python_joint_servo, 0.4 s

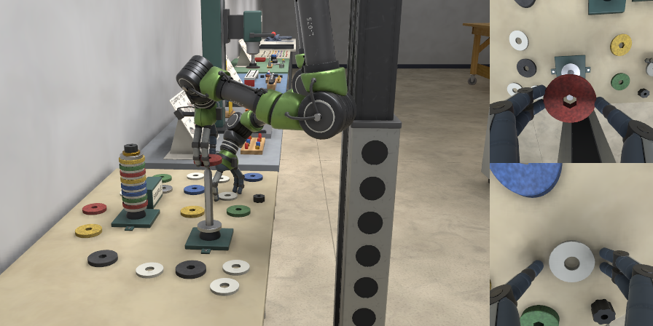R joints 37 -18 84 42 -72 75, 299 -300 16, 0 0 -100, -62 -79 0, 82, tips 0 -50 146, 12 48 146, -12 49 146. L joints -25 -18 125 38 -92 113, 305 43 247, 0 0 -100, -15 -99 0, 68, tips 0 41 145, 12 -44 147, -12 -44 147. Torso joints 836. Base. Camera 82 1358 631, 9 -95 -29, -100 -9 -1
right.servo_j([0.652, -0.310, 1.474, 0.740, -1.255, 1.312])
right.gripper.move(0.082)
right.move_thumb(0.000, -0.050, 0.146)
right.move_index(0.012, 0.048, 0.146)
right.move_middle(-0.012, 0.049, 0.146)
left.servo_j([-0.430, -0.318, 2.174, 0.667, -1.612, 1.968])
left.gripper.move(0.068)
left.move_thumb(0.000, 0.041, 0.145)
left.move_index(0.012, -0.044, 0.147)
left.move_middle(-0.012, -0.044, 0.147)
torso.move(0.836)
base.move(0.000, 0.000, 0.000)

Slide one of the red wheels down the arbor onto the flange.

right.servo_j([0.656, -0.308, 1.467, 0.742, -1.256, 1.308])
right.gripper.move(0.084)
right.move_index(0.012, 0.049, 0.146)
right.move_middle(-0.012, 0.050, 0.146)
left.servo_j([-0.431, -0.324, 2.121, 0.666, -1.565, 1.931])
left.gripper.move(0.053)
left.move_thumb(0.000, 0.026, 0.143)
left.move_index(0.012, -0.030, 0.146)
left.move_middle(-0.012, -0.030, 0.146)
